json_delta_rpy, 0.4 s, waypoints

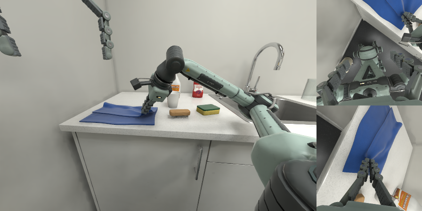R 502 -282 52, 64 1 -77, 69 -44 57, 3. L 402 -68 237, 0 0 -100, 0 -100 0, 116. Camera 140 -59 221, 73 -60 -34, -63 -77 0

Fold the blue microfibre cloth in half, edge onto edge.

{"right": {"position": {"x": -4.3, "y": -3.5, "z": -4.0}, "rotation": {"roll": -0.5, "pitch": 0.0, "yaw": 0.8}, "grip": 0.00}, "left": {"position": {"x": 0.2, "y": 0.0, "z": -0.1}, "rotation": {"roll": 0.0, "pitch": -0.1, "yaw": 0.0}}}
